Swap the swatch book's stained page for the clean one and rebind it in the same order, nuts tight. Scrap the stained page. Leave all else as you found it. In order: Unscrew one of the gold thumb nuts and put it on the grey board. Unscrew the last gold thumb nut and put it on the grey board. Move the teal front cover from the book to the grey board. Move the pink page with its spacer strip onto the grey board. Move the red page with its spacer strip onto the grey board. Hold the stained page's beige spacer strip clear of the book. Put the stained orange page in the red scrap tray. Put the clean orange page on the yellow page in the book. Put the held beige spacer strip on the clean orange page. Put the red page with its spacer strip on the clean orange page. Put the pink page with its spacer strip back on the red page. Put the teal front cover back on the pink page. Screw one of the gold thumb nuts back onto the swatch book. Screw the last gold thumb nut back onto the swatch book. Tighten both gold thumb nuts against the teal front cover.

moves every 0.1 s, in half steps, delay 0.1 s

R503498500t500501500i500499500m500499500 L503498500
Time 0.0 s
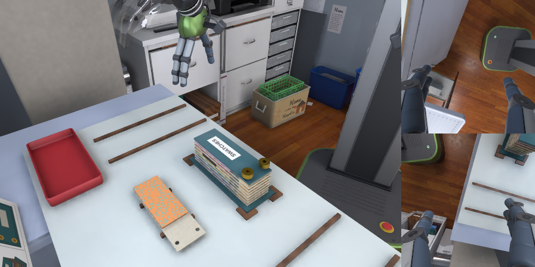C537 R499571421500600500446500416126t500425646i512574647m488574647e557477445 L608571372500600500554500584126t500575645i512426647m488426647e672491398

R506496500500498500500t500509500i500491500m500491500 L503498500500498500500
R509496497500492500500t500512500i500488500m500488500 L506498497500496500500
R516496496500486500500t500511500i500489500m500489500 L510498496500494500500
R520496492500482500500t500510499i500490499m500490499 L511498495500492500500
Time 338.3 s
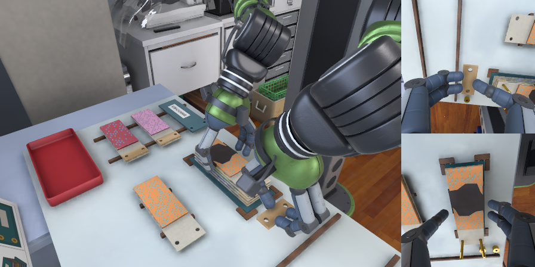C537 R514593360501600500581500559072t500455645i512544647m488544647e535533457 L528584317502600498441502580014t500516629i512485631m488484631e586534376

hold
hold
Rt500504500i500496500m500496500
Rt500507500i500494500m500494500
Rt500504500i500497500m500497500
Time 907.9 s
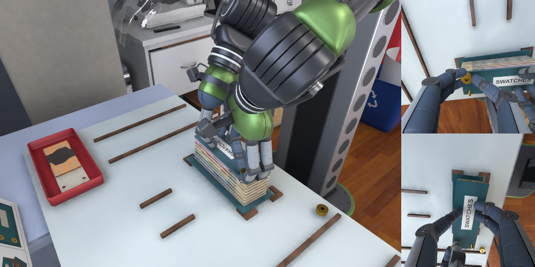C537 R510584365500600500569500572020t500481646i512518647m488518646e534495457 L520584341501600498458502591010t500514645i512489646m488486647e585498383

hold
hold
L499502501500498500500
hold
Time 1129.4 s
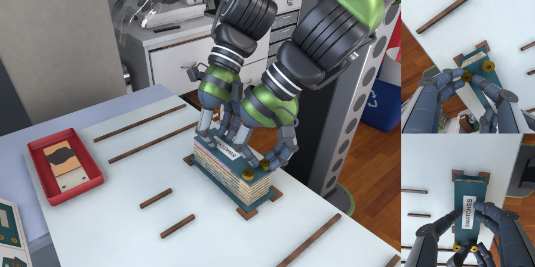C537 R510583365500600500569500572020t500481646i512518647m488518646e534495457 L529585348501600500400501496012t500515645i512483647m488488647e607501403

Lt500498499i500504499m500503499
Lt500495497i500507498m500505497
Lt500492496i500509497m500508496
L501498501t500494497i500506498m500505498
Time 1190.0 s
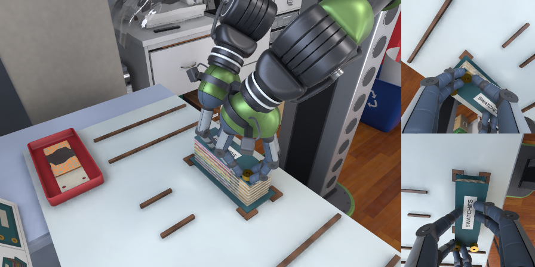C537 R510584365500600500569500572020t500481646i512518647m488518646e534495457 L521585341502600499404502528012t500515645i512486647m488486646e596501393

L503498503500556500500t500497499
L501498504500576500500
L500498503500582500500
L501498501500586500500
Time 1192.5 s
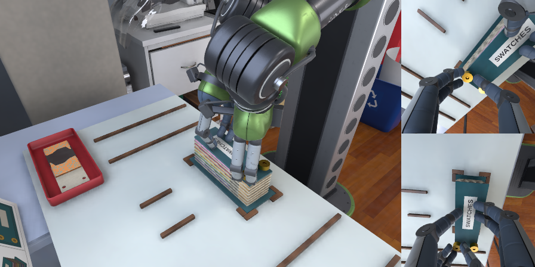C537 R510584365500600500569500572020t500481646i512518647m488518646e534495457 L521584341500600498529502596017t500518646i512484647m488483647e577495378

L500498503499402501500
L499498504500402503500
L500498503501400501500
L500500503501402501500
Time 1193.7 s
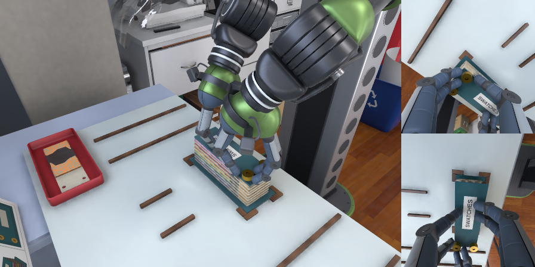C537 R510584365500600500569500572020t500481646i512518647m488518646e534495457 L521584341502600500404502528022t500520646i512481647m488481647e596500393

hold
hold
Lt500495500i500505500m500504500
Li500506500m500505500
Lt500495500i500506500m500505500
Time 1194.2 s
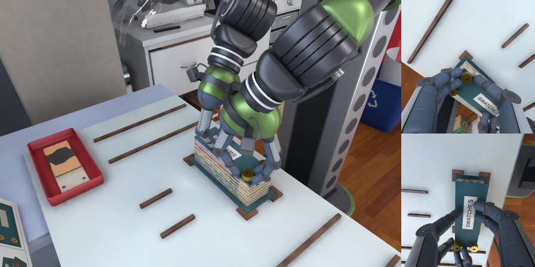C537 R510584365500600500569500572020t500481646i512518647m488518646e534495457 L521584341502600499404502528020t500519646i512482647m488482647e596501393

Lt500498499i500502499m500501499
Lt500497499i500502499m500502499
hold
L501498501500504500500t500496499i500503499m500503499
L503498503500528500500
L503500503500556500500
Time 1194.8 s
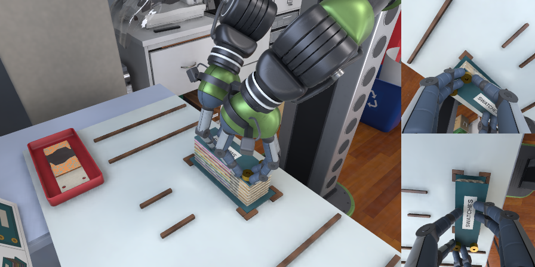C537 R510584365500600500569500572020t500481646i512518647m488518646e534495457 L521584341502600499404502529012t500515645i512486647m488485646e596501393

L501500504500576500500
L500498503500584500500m500502500
L501498501500584500500
L501498501500584500500
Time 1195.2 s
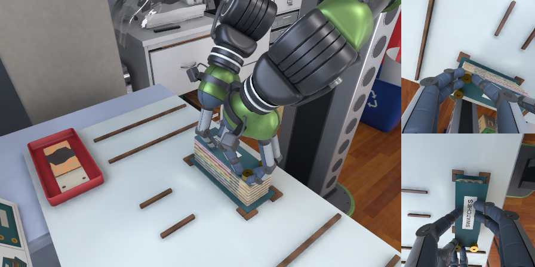C537 R510584365500600500569500572020t500481646i512518647m488518646e534495457 L521585341501600498423502563012t500515646i512485647m488486646e592500389

L500498500500584500500
L501498501501586499500
L501498501501586499500
L503498500501586499500
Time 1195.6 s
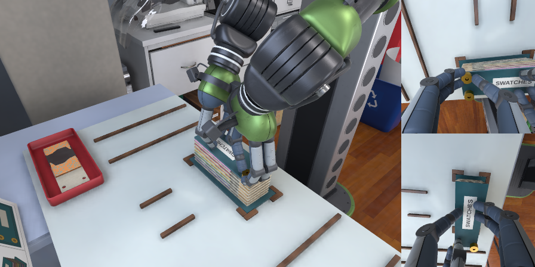C537 R510584365500600500569500572020t500481646i512518647m488518646e534495457 L521585341500600498464502593011t500515646i512487646m488486646e585498383

L503498500499584499500
L501498501499584499500
L501498501499586499500
L501498501500582500500
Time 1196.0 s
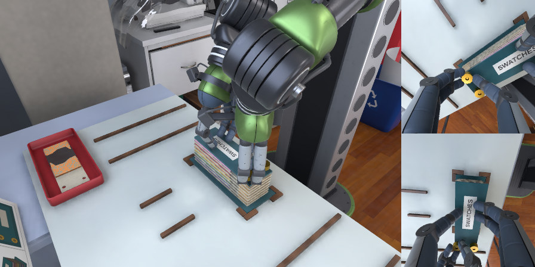C537 R510584365500600500569500572020t500481646i512518647m488518646e534495457 L521585342499600498516502599013t500516646i512486647m488486646e579495379

L501498501501556499500
L500496500
L500496500499508499500
hold
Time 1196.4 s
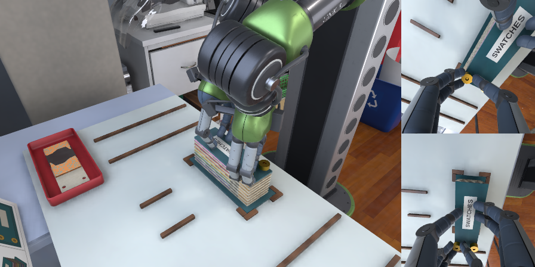C537 R510584365500600500569500572020t500481646i512518647m488518646e534495457 L521585342499600499551501586011t500515646i512487646m488486646e575494377

hold
L501494501t500497499i500501500m500501500
L501492501500494500500t500499500m500501500
L500492500500466500500t500501500i500499500m500499500
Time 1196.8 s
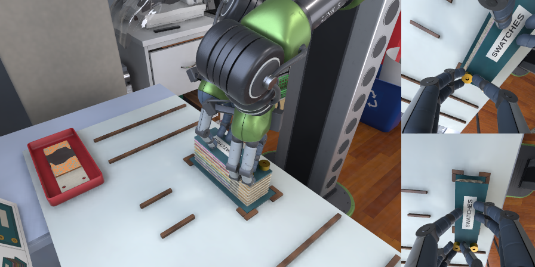C537 R510584365500600500569500572020t500481646i512518647m488518646e534495457 L521585342499600499552502586012t500515646i512486646m488486647e575494377

L499494501500434500500t500502500i500498500m500498500
L500498503500410500500t500503500i500496500m500496500
L500498503500402500500t500503500i500496500m500496500
L500498503500402500500
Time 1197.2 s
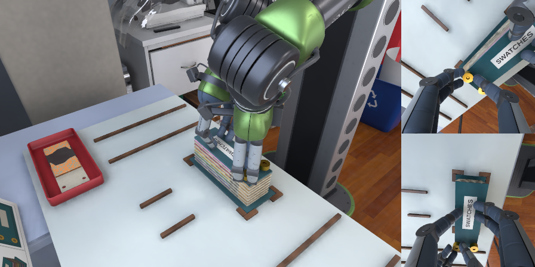C537 R510584365500600500569500572020t500481646i512518647m488518646e534495457 L521584341500600498522502598016t500518646i512485647m488484647e578495378

L500498503499402501500
L500500503499402501500t500501499i500499500m500499500
L500500503500402503500t500500499
L500498503500402503500i500499500
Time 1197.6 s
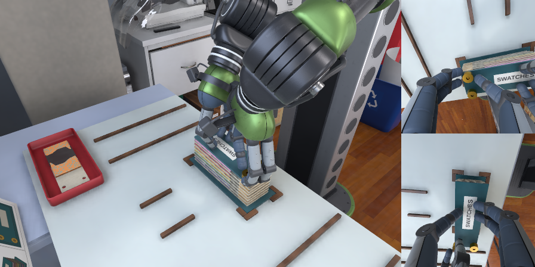C537 R510584365500600500569500572020t500481646i512518647m488518646e534495457 L521584341501600498462502592021t500520646i512482647m488482647e585498383

L500498503499402501500
L500500503500402500500
L499502501500408500500
L499502501499436501500
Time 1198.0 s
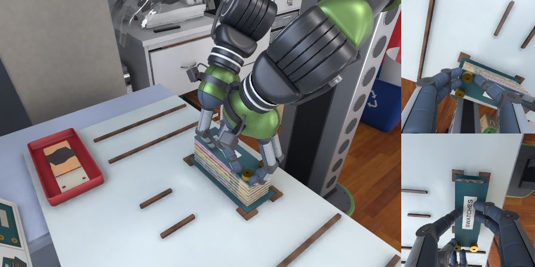C537 R510584365500600500569500572020t500481646i512518647m488518646e534495457 L521584341502600499416502554022t500520645i512481647m488481647e593500390

L500504503499468501500
L500502503499490501500
hold
hold
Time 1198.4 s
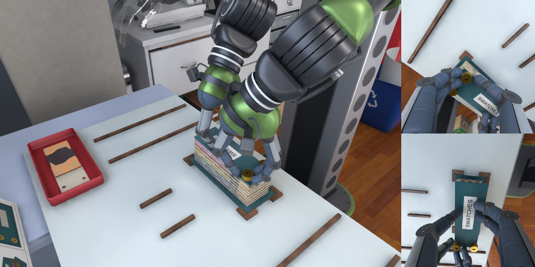C537 R510584365500600500569500572020t500481646i512518647m488518646e534495457 L521585341502600500404502528022t500520645i512481647m488481647e596500393

hold
Lt500496500i500505500m500505500
hold
Lt500496500i500505500m500505500
Li500501500m500501500
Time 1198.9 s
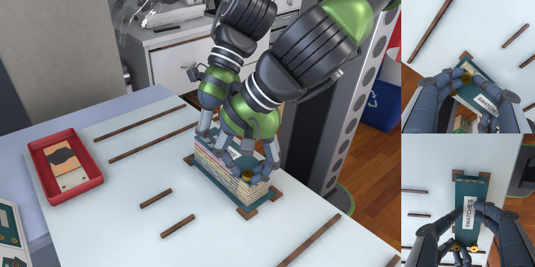C537 R510584365500600500569500572020t500481646i512518647m488518646e534495457 L521585341502600499404502528016t500517645i512484647m488484647e596501393

Lt500498499i500502499m500503499
hold
Lt500497499i500503499m500504499
L501498501
L501498501500516500500
L501498504500544500500
L501498504500568500500i500501500
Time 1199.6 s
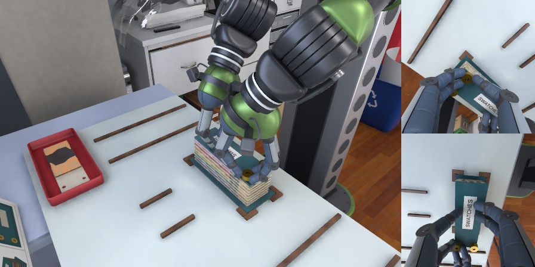C537 R510584365500600500569500572020t500481646i512518647m488518646e534495457 L521585341502600499405502530012t500515645i512487646m488486647e596500393

L501498504500580500500
L501498501500584500500i500502499m500502499
L501498501500584500500
L501498501500584500500
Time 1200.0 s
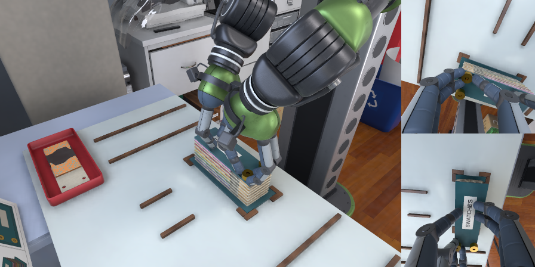C537 R510584365500600500569500572020t500481646i512518647m488518646e534495457 L521585341501600498427502568012t500516645i512485647m488487646e591500388

L500498500501586499500i500505498m500499500
L500498500501586499500
L500498500501586499500i500503499
L501498501500584500500i500501500m500501500
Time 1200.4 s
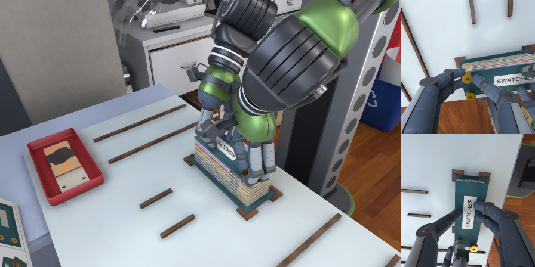C537 R510584365500600500569500572020t500481646i512518647m488518646e534495457 L521585341500600498471502596012t500516645i512487646m488487646e584497382

L503496503500584500500
L503496503499584499500
L504498501500584497500
L501498501500570497500
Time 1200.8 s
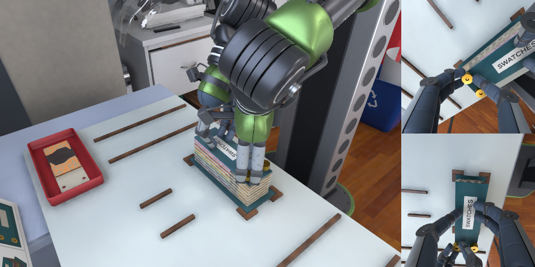C537 R510584365500600500569500572020t500481646i512518647m488518646e534495457 L521585342499600498523502597013t500516645i512487646m488486647e578495378

L501498501501542499500
hold
hold
hold
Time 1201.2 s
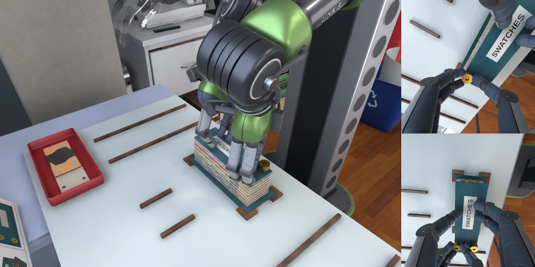C537 R510584365500600500569500572020t500481646i512518647m488518646e534495457 L521585342499600499552501586012t500516645i512486646m488487647e575494377

L501494501t500498499i500501500
L501492501499494501500t500499500
L500492503499466501500t500501500i500499500m500499500
L500494503500434500500t500502500i500498500m500498500
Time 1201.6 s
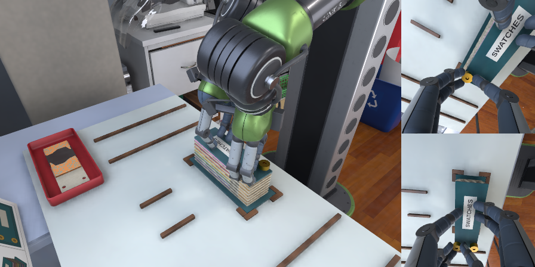C537 R510584365500600500569500572020t500481646i512518647m488518646e534495457 L521584341499600499550502587013t500516645i512486646m488487647e575494377

L500498503500410500500t500503500i500496500m500496500
L499498501500402500500t500503500
L500500503500402500500m500497500
L500498503500402500500m500498500
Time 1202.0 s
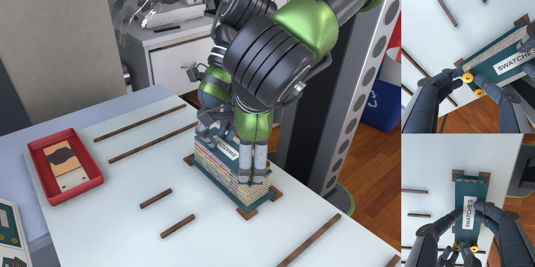C537 R510584365500600500569500572020t500481646i512518647m488518646e534495457 L521584341500600498499502600019t500519645i512483646m488483647e580496379

L500498503500402500500i500499500m500498500
L500498503499402501500i500499500
L499498501499402501500i500499500
L500498503499402501500
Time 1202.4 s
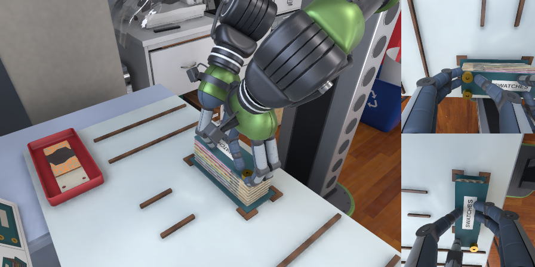C537 R510584365500600500569500572020t500481646i512518647m488518646e534495457 L521584341502600498442502581021t500520645i512482646m488481647e587498385

L499500501500402503500
L500502503500406503500
L500502503499436501500
L500502503499468501500
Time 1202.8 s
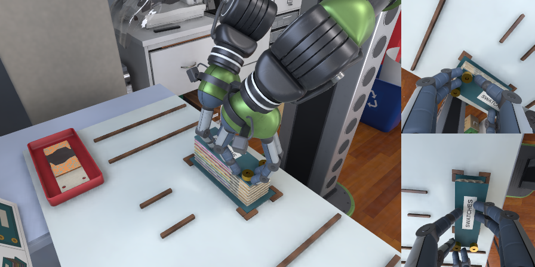C537 R510584365500600500569500572020t500481646i512518647m488518646e534495457 L521584341502600500406502535022t500520645i512481646m488481647e594500392

hold
hold
L501500501
hold
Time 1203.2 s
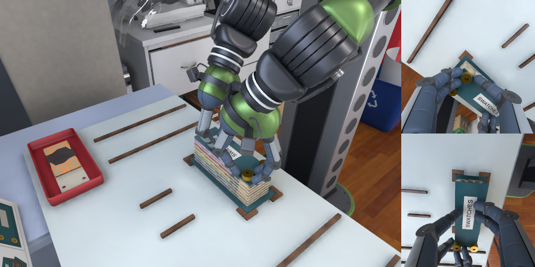C537 R510584365500600500569500572020t500481646i512518647m488518646e534495457 L521585341501600499404502528022t500520645i512481646m488481647e596501393

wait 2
Lt500496500i500504500m500505500
Lt500495500i500505500
Lm500505500
Lt500499500i500501500m500501500
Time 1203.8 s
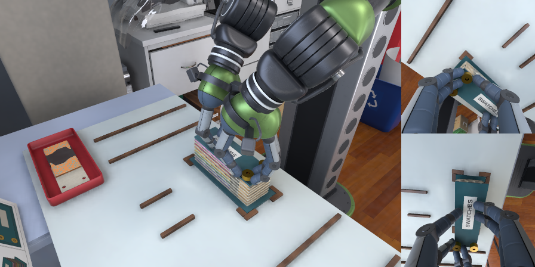C537 R510584365500600500569500572020t500481646i512518647m488518646e534495457 L521585341501600499404502528015t500516645i512485647m488484647e596501393

Lt500497499i500502499m500503499
hold
Li500502499m500504499
Lt500497499
L500498503500504500500m500503499
L500498503500528500500
L501498504500556500500
L503498503500576500500
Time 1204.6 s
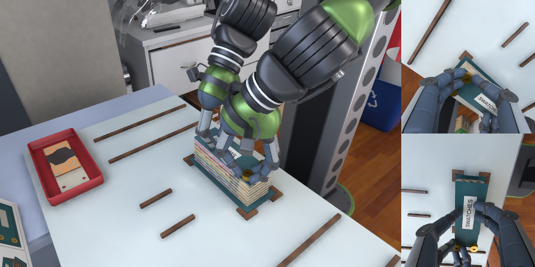C537 R510584365500600500569500572020t500481646i512518647m488518646e534495457 L521585341501600499405502532012t500515645i512486646m488486647e595500393

L501498501500584500500
L501498501500584500500
L501498501500586500500
L501496501500586500500i500503499m500499500
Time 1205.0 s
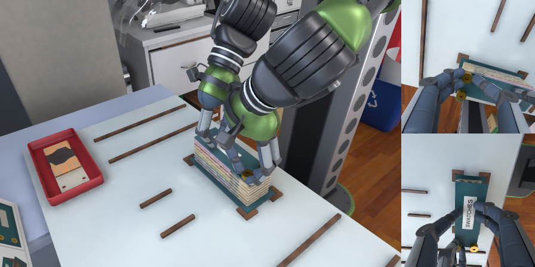C537 R510584365500600500569500572020t500481646i512518647m488518646e534495457 L521585341501600498431502573012t500516645i512485646m488487646e590499387

L501498501501586499500
L501498501500584497500
L501498501500584497500i500502500m500502500
L501498501500584500500
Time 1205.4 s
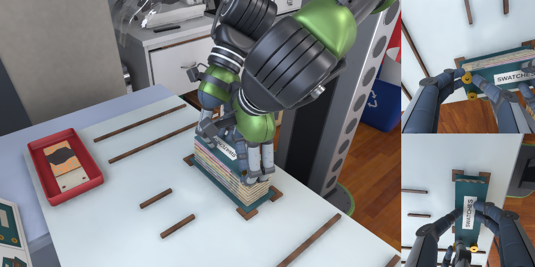C537 R510584365500600500569500572020t500481646i512518647m488518646e534495457 L521585341500600498477502597012t500515645i512486646m488486646e584497381

L503498500500584500500
L503498500500584500500
L503498500500580497500
L501498501500556497500
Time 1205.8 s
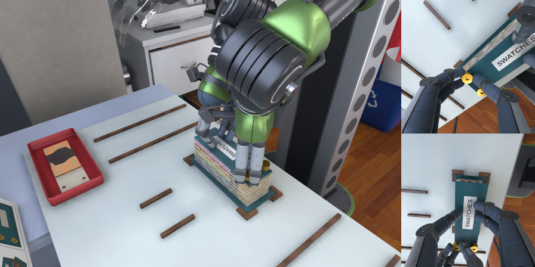C537 R510584365500600500569500572020t500481646i512518647m488518646e534495457 L521585341498600498529502596012t500516645i512486646m488487647e578495378

hold
L500498503500508500500
hold
hold
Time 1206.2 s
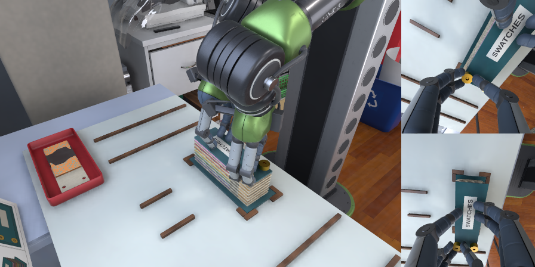C537 R510584365500600500569500572020t500481646i512518647m488518646e534495457 L521585341499600499551501586012t500516645i512486646m488487647e575494377

L501494501m500500499
L501492501500494500500t500499500i500501500m500500499
L499492501500466500500t500501500i500499500m500499500
L499494501499434499500t500502500i500498500m500498500
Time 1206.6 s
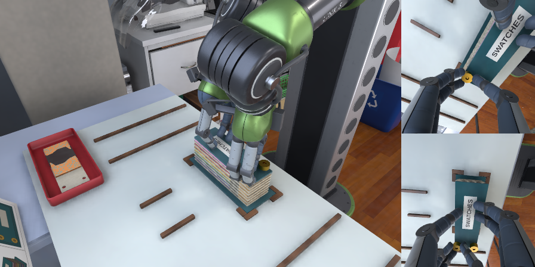C537 R510584365500600500569500572020t500481646i512518647m488518646e534495457 L521584341499600499549501587013t500516646i512486647m488486646e575494377

L500498503500412500500t500503500i500496500m500497501
L500498503500404500500t500503500i500496500m500497500
L500500503499402501500
L500498503499402501500t500501500m500497500
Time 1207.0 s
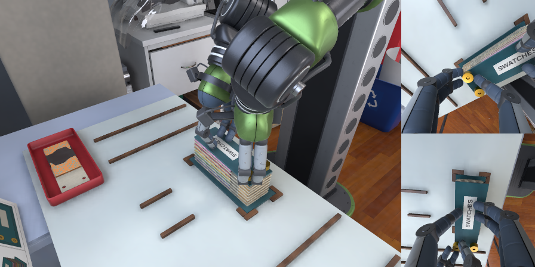C537 R510584365500600500569500572020t500481646i512518647m488518646e534495457 L521584341500600498499502600019t500520646i512482647m488484647e580496379

L501498504500402500500
L500498503501402501500
L500498503500400503500
L500500503499400501500
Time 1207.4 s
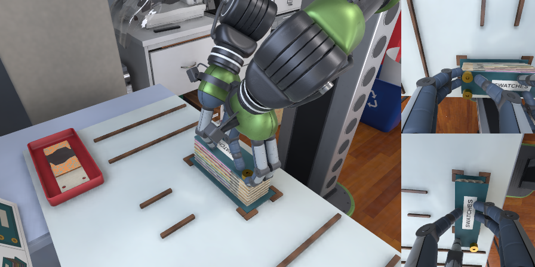C537 R510584365500600500569500572020t500481646i512518647m488518646e534495457 L521584341502600499442502581021t500520646i512482647m488482647e587498384

L500500503499402501500
L499502501499408501500
L499502501499436501500
L500502503
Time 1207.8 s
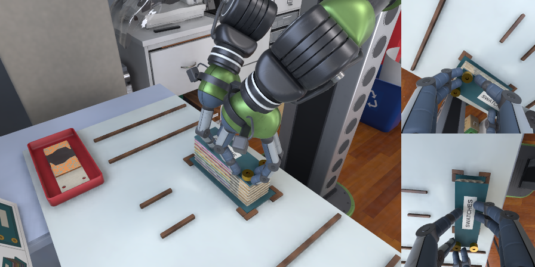C537 R510584365500600500569500572020t500481646i512518647m488518646e534495457 L521584341502600500406502535021t500520646i512482647m488481647e594500392

L500502503
hold
L501500501500500500500
hold
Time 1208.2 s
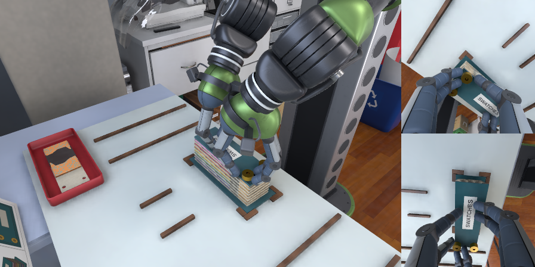C537 R510584365500600500569500572020t500481646i512518647m488518646e534495457 L521585341502600499404502528021t500520646i512482647m488481647e596501393

hold
Lt500495500i500504500m500504500
Li500505500m500505500
Lt500495500i500505500m500505500
Lt500499500i500501500m500501500
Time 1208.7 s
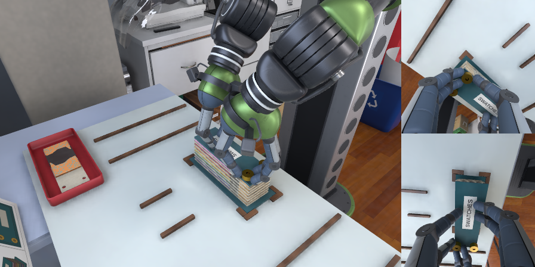C537 R510584365500600500569500572020t500481646i512518647m488518646e534495457 L521585341502600500404502528014t500516646i512485647m488485647e596501393

Lt500496498i500502499m500502499
Lt500495497i500503498m500504498
Lt500495498
Lt500494498i500503499
Lt500495499m500504499
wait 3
Lt500494498i500504499m500505498
L500498503500504500500t500491496i500506498m500507497
L500498503500524500500
L503498503500546500500
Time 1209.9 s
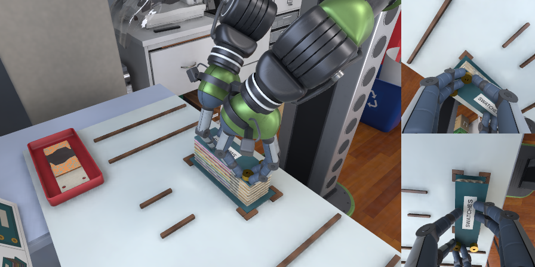C537 R510584365500600500569500572020t500481646i512518647m488518646e534495457 L521585341502600500404502529010t500514645i512487646m488486646e596501393

L503498503500564500500m500507498
L501496501500566500500i500506498
L501496501500546500500
L501496501500524500500
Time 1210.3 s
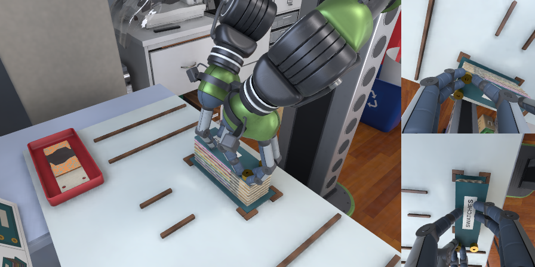C537 R510584365500600500569500572020t500481646i512518647m488518646e534495457 L521585341501600499421502561010t500514645i512487646m488488646e592500389

hold
hold
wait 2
L500498500500504500500
L501498501500524500500
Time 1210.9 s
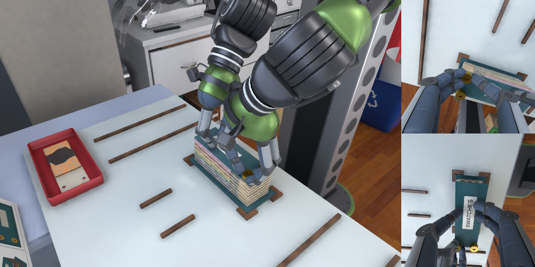C537 R510584365500600500569500572020t500481646i512518647m488518646e534495457 L521585341502600499425502566010t500514645i512487646m488488646e591500388

L501498501500548500500
L501498501500564500500
L501498501500566500500
L501496501500548500500
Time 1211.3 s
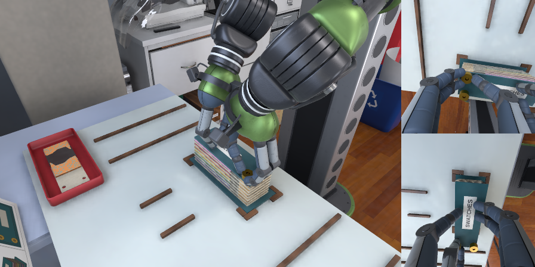C537 R510584365500600500569500572020t500481646i512518647m488518646e534495457 L521585341501600498441502581010t500514645i512487646m488488646e588499385

hold
hold
hold
Lt500489496i500508497
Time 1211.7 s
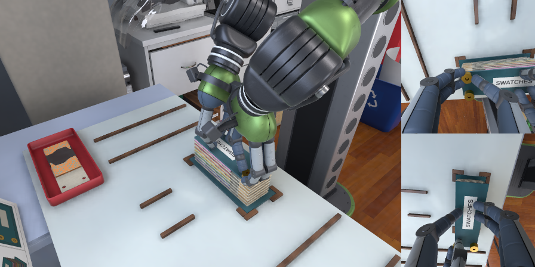C537 R510584365500600500569500572020t500481646i512518647m488518646e534495457 L521585341501600498459502591010t500514645i512487646m488488646e586498383

L500498500500506500500t500487495i500510496m500507497
L500498500500526500500
L501498501500548500500
L503498500500564500500
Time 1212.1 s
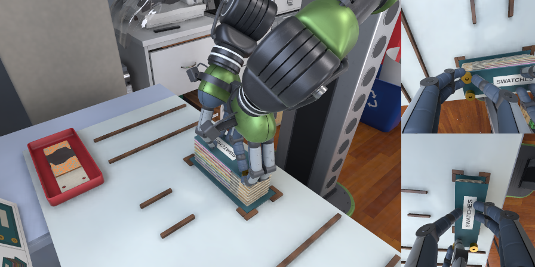C537 R510584365500600500569500572020t500481646i512518647m488518646e534495457 L521585342501600498467502594009t500514645i512487646m488488646e585498383

L503496500500566500500
L501496501500548500500
hold
Li500513495m500505498
